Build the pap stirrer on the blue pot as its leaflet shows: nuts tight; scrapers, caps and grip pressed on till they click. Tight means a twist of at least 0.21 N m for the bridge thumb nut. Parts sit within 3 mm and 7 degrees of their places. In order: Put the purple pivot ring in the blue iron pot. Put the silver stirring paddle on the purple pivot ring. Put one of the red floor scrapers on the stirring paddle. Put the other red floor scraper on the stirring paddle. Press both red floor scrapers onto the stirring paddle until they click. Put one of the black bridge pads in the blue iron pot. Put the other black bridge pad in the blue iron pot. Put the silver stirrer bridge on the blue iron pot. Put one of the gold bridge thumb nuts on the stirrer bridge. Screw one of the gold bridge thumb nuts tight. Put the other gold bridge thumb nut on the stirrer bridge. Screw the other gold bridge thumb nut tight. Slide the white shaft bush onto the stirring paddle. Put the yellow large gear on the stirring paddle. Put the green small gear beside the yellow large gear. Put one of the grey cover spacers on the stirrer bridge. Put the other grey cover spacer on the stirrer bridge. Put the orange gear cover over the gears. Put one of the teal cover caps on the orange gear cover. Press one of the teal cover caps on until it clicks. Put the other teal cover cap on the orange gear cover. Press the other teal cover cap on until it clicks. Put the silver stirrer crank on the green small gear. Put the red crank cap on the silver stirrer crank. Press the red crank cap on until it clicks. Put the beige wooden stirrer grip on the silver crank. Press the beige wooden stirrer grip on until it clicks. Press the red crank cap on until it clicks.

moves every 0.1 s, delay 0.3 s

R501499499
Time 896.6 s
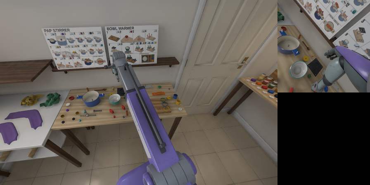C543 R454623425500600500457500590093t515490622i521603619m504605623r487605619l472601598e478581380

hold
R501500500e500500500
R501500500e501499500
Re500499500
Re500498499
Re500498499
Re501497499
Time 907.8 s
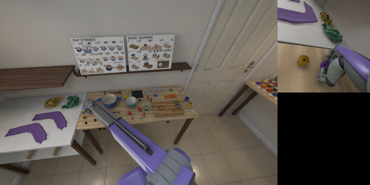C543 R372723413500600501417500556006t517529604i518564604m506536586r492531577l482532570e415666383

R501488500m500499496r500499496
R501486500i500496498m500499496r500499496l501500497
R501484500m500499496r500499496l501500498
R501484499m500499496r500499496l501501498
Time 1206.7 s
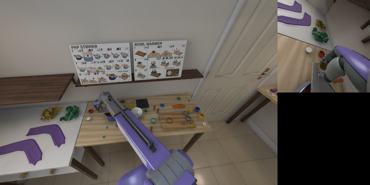C543 R409691402501600499410501544018t516531621i523563622m505564623r492529568l483530559e450637374

R502499500501551499500
R502499500501552499500t500524490i498487496m500484493
R502499500501552498500m500485493r500501498
R502499499500552499500t500523490i498488496
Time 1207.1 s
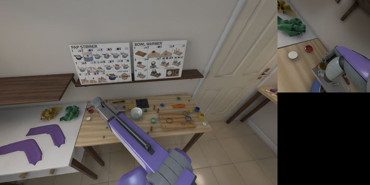C543 R409691402500600499463501593018t516531621i524564623m506565623r492528565l483531557e441637361

R502499499500552499500m499486494
R502499499500551499500t500524490m499485494
R502499500500551499500t500527488i498487496m499484493
R502499499499550500500t500529487
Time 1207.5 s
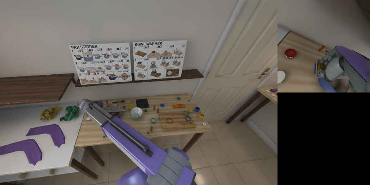C543 R409691402499600500537500593018t516531621i524563622m506564623r492529564l483531557e422637359

R502499499499547500500i498487496m500483493
R502498499499531499500
R502498499499512499500
Rt502525489i498490497m498484493l501500500
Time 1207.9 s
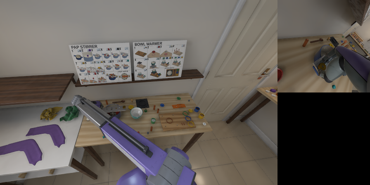C543 R409691402499600500590501544018t515530621i524563622m506564623r492529564l483531557e406638370

Rt503524490m498485493
Rt502519493i498493498m499488495
Rt500507498i499497499m500496498r500500499l500500501
Rt499500500i501500500m501500500r500500501
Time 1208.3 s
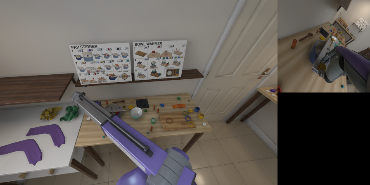C543 R409691401500600500598500517018t513530621i524562622m507565623r492529564l483531557e402638377

Ri500501500m501501500r500500501
Rt500500499i500501500m501501500r499500500
Rt500500499i500501500m500501500r500500499
Rt500498499i500503500m500503500
Rt500495500i500507501m499505500r500500503l500500503
Rt501496500m499503499r499501507l500500504
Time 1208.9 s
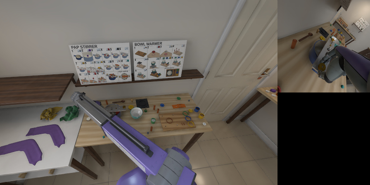C543 R409691401500600499598500518023t514527622i524564622m508567623r492529565l483531557e402638377

Rt501499501r499501505l500501509
R501499500500497500500m499500500l500500505
R501499500500480500500i499500499r500502507l500501505
R501499500500461501500i499499500l500502504
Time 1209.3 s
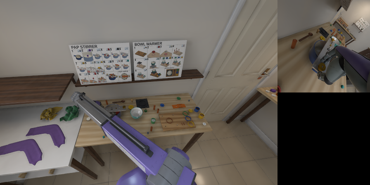C543 R409691402500600499598500518032t514523621i524570623m507570623r492529569l482531560e402638377

R501499499500451501500r500501504l500502504
R501499499501448500500r500501502l500501505
R502498499501449500500r500500501
R502498499501449501500
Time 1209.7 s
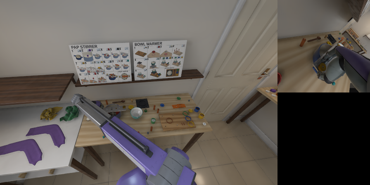C543 R409691402500600499585501552031t515524622i523570623m506571623r492531576l482532567e405638371

R502498499501449501500l500500501
R501498499501448501500
R502498500500449501500
R502498500500452501500
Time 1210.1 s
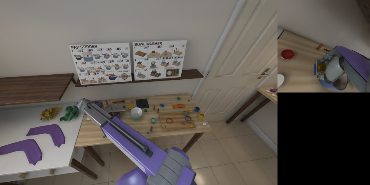C543 R409692402501600499528501596031t515524622i523570623m506571623r492531578l482533570e421637360

R502498500501470502500
hold
hold
hold
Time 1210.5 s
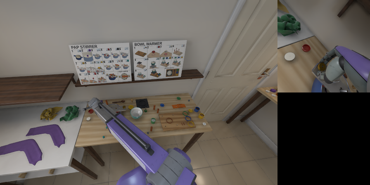C543 R409691402502600500461501592031t515524622i523570623m506571623r492531578l482532570e439637360

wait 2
R502500500t500504500i500495500m500496500
R502501500t500506500i500493500m500494500
Ri500493500m500494500
Rt501500500m500494500
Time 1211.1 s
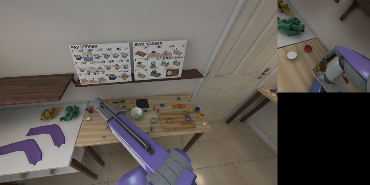C543 R409691402500600500457500590031t515524622i523570623m506571623r492531578l482532570e441637361

Rt502513495i499492498m500495497r500500498l501500499
Rt503526489i498486496m499489494r500499496l501499496
Rt504534485i498482495m499486493
Rt505534484i498482494r500499496l501499496
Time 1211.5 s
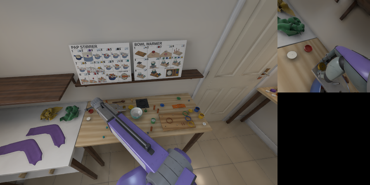C543 R409692402500600500457500590023t515527623i524564623m506564623r492531578l482532570e442637361

Rt505530487i497483495m500487495r500499496l502500496
R501499500500503500500t504524491i497487497m500491497r500499496
R501499500500519500500i497486496m499491496r500499496l501500496
R501499500500537500500t504521492i498488497m499492497r500499496l500499496
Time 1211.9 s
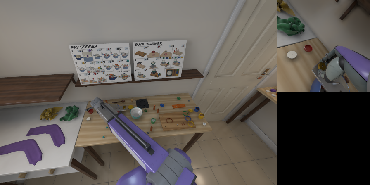C543 R409692402500600500457500590018t514530621i525563623m506562622r492530574l483531565e442638361

R500499500500547499500t504520493r500499496l500499496
R501499500500550499500t504521492r500499496l500500497
R501499500500550500500t504523491i498486496m500491496r500499496l500500498
R500499500500549499500t505524490r500500496
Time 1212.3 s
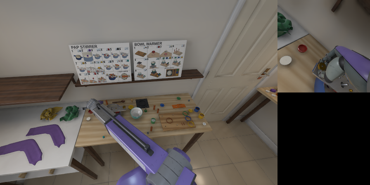C543 R409692402500600499491501600019t514529622i524563623m506563622r492529570l483531560e436638358

R500499501500550499500
R500499501500549499500t505525490i497486496r500500497
R500499501500549499500t506527489i497486496m499490496r500500497
R500499501500546499500i497485496
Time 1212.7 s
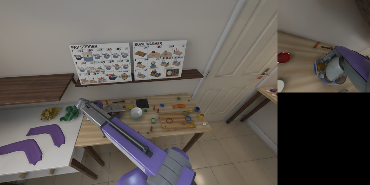C543 R409692401500600499559501581019t514529622i524563623m506563622r492528566l483531557e418638361

R501498501499529499500r500501498
R501498501499512500500
hold
Rt506525490i499486496m500492496
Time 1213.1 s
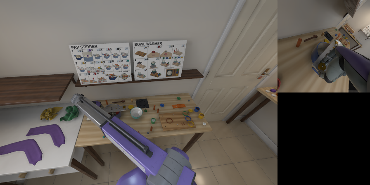C543 R409692401500600501596500528019t513529622i523563623m505563622r492528564l483531557e404638373

Rt505518494i499490498m500494498
Rt502506498i499497499m500498499r500500499
Rt500499500i499500500m500501500r500499500
Ri499500500r500499500
R501499500i500501500m500501500r500500499
Rt500500499i500501500m500501500r500501500
Rt500498500i500503500m500503500
Rt501496500i500507500m500505500r499500503l500500502
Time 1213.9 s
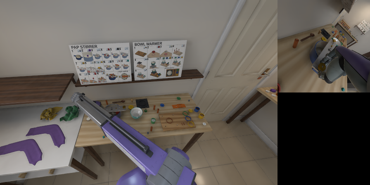C543 R409692402500600500597500523023t513526622i523565623m505564622r493528564l483531557e402638376

Rt502497500i501505500m501505500r499500503l500500505
Rt502500500r499501509l500501510
R501499499500496500500l500501506
R501499499500478500500r499502506
R501499499500458500500r500501503l500501502
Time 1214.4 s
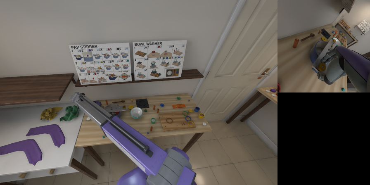C543 R409692402500600500597500523032t514523622i523570623m506569622r492529568l483530560e402638376

R502498499500447500500r500501503l500501502
R502498499500445501500l500501505
R502498500500445501500r500501502
R502498500501445501500
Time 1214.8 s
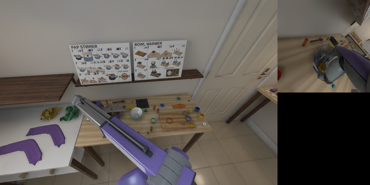C543 R409692401501600499580500560031t515525622i524570623m506570622r492531576l482532566e406638369

R502499499501445501500l500500502
R502499499500445501500
R502499500500446502500
R502499500500449502500
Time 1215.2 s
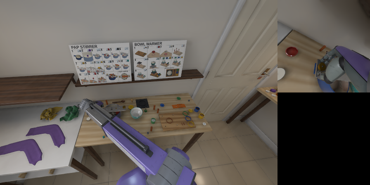C543 R409692402502600499513501599031t515525622i524570623m506570622r492532578l482532570e425638359

R502498501501466502500
R502498501501486502500
hold
hold
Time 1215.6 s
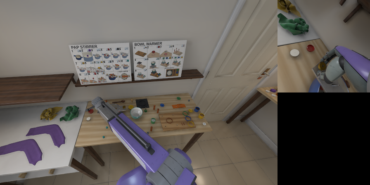C543 R409692402502600500443501582030t515525622i524570623m506570622r492532579l482532570e443637362

Rt500501501i500497500
Rt500504501i500493500m500496501
Rt500505500i500493500
Rt500506499i500494499m500496500
Rt500506500i500498500m500494500
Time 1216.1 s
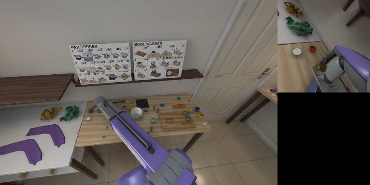C543 R409692402500600500438500579030t515525622i524570623m506570622r492532579l482532570e446637364

Rt501512496i499492498m500494498r500499498l500500499
Rt503524490i498485496m500489495r500499496l501499497
Rt503528487i497482495m499487493l502499496
Rt502521492i498487497m499491496r500499496l502499496
Rt502521492i497487497r500499496l502499496
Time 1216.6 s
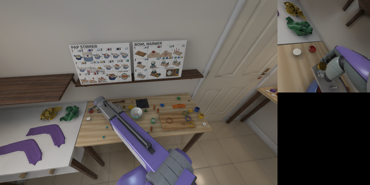C543 R409692402500600500439500579021t515529623i524566623m506565623r492532578l482532570e446637364

R501499500500501500500r500499496l501499496
R501499500500513500500m501493497r500499496l501499496
R501499500500527500500t502519492i498487497r500499496l501500497
R501499500500534500500t503520492r500499496l500500497
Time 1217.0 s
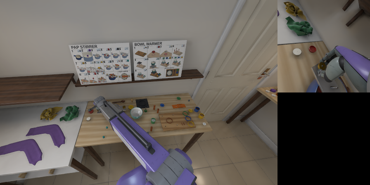C543 R409692402500600500439500579019t515530622i525564623m505563622r492530574l484531565e446637364

R501499500500536500500t503521492i497486497m500491497r500499496
R501499500500536499500t505524490m499491496r500499496l500500498
R501499500500536499500m499490496r500499496l500501498
R501499500501536499500t505523491m500491497r500500496
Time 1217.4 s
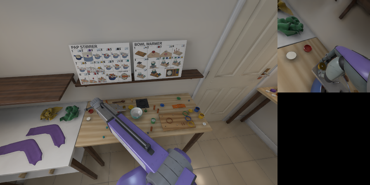C543 R409692402500600500466500594019t514530622i525563623m506564622r492529570l484530560e440637360

R501499500501535499500m500492497l500501499
R501499500500523499500
Rt505522491i498488497r500501497
R502499500500502500500t505522492m500493497
